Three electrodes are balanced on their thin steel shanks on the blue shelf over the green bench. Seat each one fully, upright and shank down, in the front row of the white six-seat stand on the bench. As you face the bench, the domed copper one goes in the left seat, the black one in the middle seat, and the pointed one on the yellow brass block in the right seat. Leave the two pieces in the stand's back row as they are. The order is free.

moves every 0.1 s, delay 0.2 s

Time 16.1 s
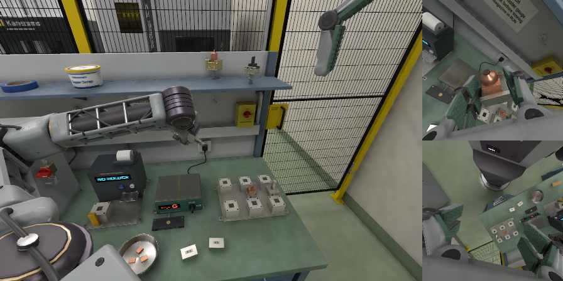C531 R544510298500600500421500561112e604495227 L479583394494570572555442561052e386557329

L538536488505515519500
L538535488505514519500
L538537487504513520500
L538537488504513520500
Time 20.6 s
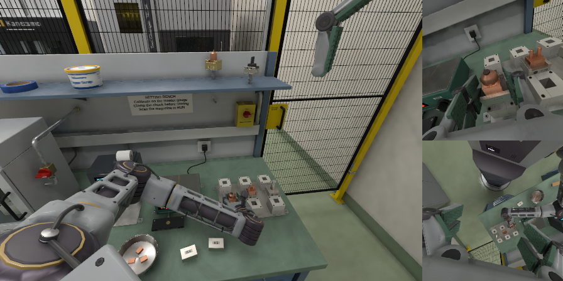C531 R543511297500600500421500561112e603495227 L521662388486545588599503514052e437596349

L499502498
L499503498
L499502498
L499502498
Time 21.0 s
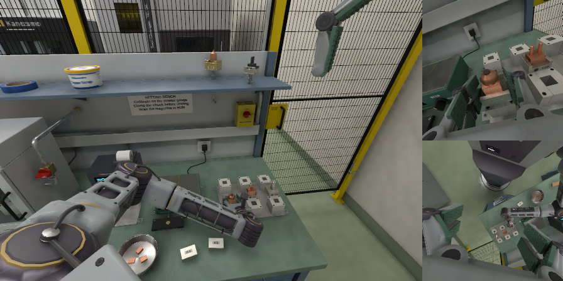C531 R543511297500600500421500561112e603495227 L521665388486545588599503515052e438597349

L499503498
L500496498501500500500
L500496498500500501500
hold
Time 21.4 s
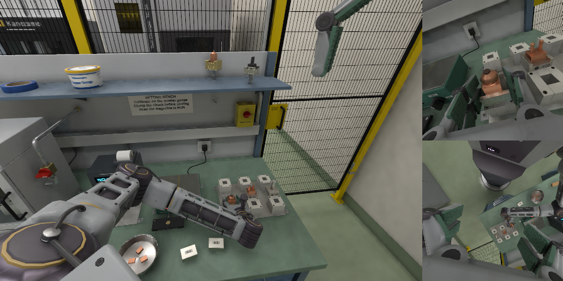C531 R543510297500600500421500561112e603495227 L521666389486544589599502515052e438598349

hold
hold
hold
L499496498500500500526
